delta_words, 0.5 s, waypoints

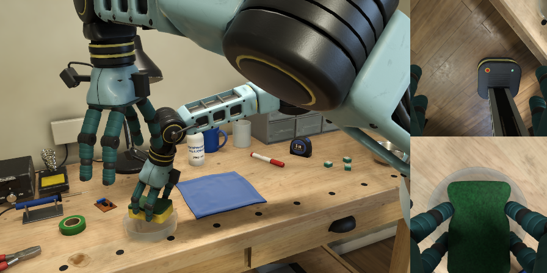R -150 462 766, -28 95 11, 37 0 93, 50, tips 19 -32 131, 19 34 132, -19 35 131, -19 -35 131. L -126 209 492, 0 100 0, 38 0 93, 112, tips 19 66 131, 19 -66 131, -19 -66 131, -19 66 131. Camera 524, -1 35 94, 100 3 0

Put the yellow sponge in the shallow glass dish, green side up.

R left 1 down 31 away 1 tipaway 0 open 9t500492500i500506500m500506500r500494500 L right 0 tipaway 0
